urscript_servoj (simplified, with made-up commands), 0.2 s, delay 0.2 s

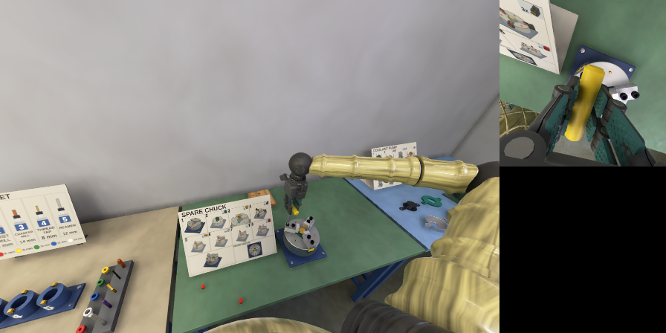R joints 128 80 46 129 91 81 50, 531 -413 259, 0 1 -100, -7 -100 -1, 20. Torso joints 787. Base. Camera 131 -36 834, 76 -33 -57, -40 -92 0
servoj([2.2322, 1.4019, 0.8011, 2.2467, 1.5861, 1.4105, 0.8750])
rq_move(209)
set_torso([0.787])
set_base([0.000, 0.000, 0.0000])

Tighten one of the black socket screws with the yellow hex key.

servoj([2.2461, 1.3918, 0.7842, 2.2450, 1.5893, 1.4090, 1.7168])
rq_move(255)
set_base([0.000, 0.000, 0.0001])
